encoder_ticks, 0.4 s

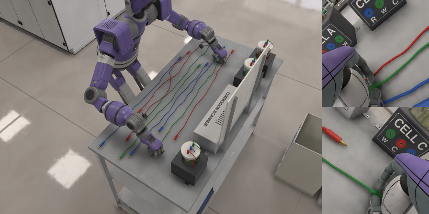R joints 34 54 1 90 52 -61 -5, 510 -468 -4, 0 -8 -100, 100 5 0, 2, tips 17 34 107, 18 59 108, 6 43 74, -10 40 66. L joints 28 44 -6 119 26 -78 26, 468 310 -3, -1 8 -100, -100 -5 0, 2, tips 17 -34 107, 18 -59 108, 6 -43 75, -10 -40 66. Torso joints 432. Base. Camera 1019 -1069 1331, -38 50 -78, 82 57 -3
2432,2662,2057,3067,2643,1353,1990,2,17,34,107,18,59,108,6,43,74,-10,40,66,2370,2545,1975,3405,2349,1163,2343,2,17,-34,107,18,-59,108,6,-43,75,-10,-40,66,432,0,0,2048

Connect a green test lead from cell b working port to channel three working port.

2432,2677,2066,3099,2653,1329,2004,1,20,51,95,22,42,96,6,43,71,-10,40,63,2387,2554,1977,3427,2371,1139,2337,0,19,-50,97,22,-42,98,6,-43,72,-10,-40,63,432,0,0,2048
